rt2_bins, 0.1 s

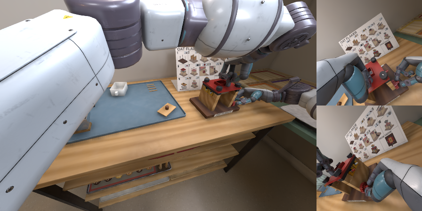R 695 -498 44, -24 91 -34, 97 19 -17, 0, tips 22 43 151, 24 72 153, 9 54 88. L 691 -395 164, 1 -1 -100, -99 -12 0, 0, tips 30 -55 100, 26 -58 153, 8 -54 93. Camera 263 -9 400, 78 -8 -62, -11 -99 0

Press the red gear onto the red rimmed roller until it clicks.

0 128 128 128 128 128 128 255 128 128 128 128 128 128 128 128 128 128 128 128 128 128 128 255 128 128 128 128 128 128 128 128 128
